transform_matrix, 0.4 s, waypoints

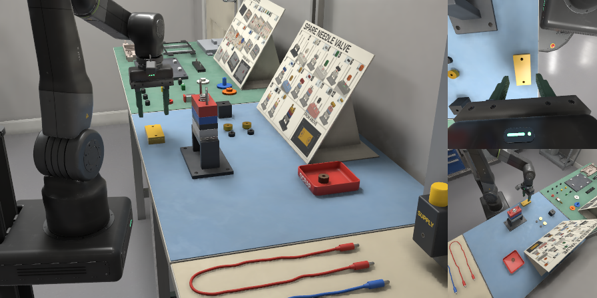R 229 262 78, 0 -1 -100, -98 -20 0, 57. Base. Camera 363 -1150 598, 3 91 -41, 100 -4 -1
matrix: 0.201 -0.980 0.002 0.229 -0.980 -0.201 -0.007 0.262 0.007 0.000 -1.000 0.078; gripper: 0.057
base: 0.000 0.000 0.000

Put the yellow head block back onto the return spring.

matrix: 0.201 -0.980 0.000 0.228 -0.980 -0.201 -0.001 0.265 0.001 0.000 -1.000 0.016
